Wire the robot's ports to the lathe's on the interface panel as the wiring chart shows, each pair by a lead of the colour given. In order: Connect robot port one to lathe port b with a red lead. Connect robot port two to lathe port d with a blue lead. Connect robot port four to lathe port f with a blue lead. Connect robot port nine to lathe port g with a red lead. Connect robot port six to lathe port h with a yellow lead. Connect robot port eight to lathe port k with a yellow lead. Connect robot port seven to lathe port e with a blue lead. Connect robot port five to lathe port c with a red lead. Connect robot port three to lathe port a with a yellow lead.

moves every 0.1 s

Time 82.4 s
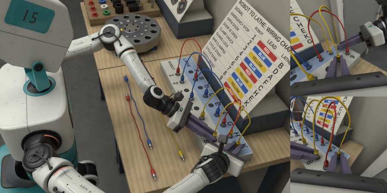C544 R583733423555546570579499439014e488688331 L564733432583546468463500407014e469678513

R500509499 L500509500
R500504499 L500504500e499491495
R500501499 L500501500
R500499500 L500498500
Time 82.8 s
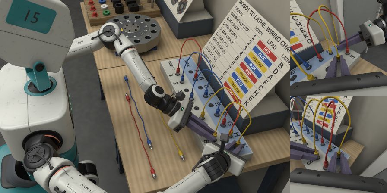C544 R583733423553549569579500439014e488687331 L564733432581549468463500407014e468676512

R500498500
hold
hold
R500498499500500500510 L500498500500500500510
hold
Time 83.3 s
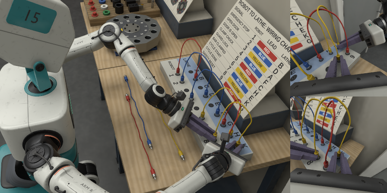C544 R583733423553550569579500439014e488686332 L564733432581549468463500407014e468675511

hold
hold
hold
R499501500
